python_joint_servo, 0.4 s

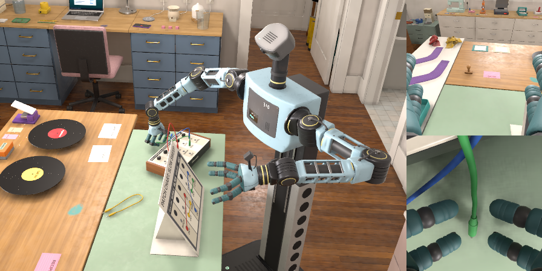R joints 9 73 -42 59 90 -62 -39, 291 -607 10, -14 4 -99, 95 28 -12, 25, tips 19 -21 109, 19 20 109, -19 21 109, -19 -21 109. L joints 74 99 -67 119 -60 15 -114, 544 329 511, 88 -45 -15, -45 -89 0, 112, tips 19 66 131, 19 -66 131, -19 -66 131, -19 66 131. Torso joints 812. Base. Camera 1134 1234 1374, -43 -72 -54, -86 50 2
right.servo_j([0.161, 1.276, -0.737, 1.035, 1.574, -1.082, -0.675])
right.gripper.move(0.025)
right.move_thumb(0.019, -0.021, 0.109)
right.move_index(0.019, 0.020, 0.109)
right.move_middle(-0.019, 0.021, 0.109)
right.move_ring(-0.019, -0.021, 0.109)
left.servo_j([1.284, 1.731, -1.165, 2.085, -1.053, 0.257, -1.990])
left.gripper.move(0.112)
left.move_thumb(0.019, 0.066, 0.131)
left.move_index(0.019, -0.066, 0.131)
left.move_middle(-0.019, -0.066, 0.131)
left.move_ring(-0.019, 0.066, 0.131)
torso.move(0.812)
base.move(0.000, 0.000, 0.000)

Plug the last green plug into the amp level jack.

right.servo_j([0.142, 1.296, -0.730, 1.067, 1.610, -1.098, -0.620])
right.move_index(0.019, 0.021, 0.109)
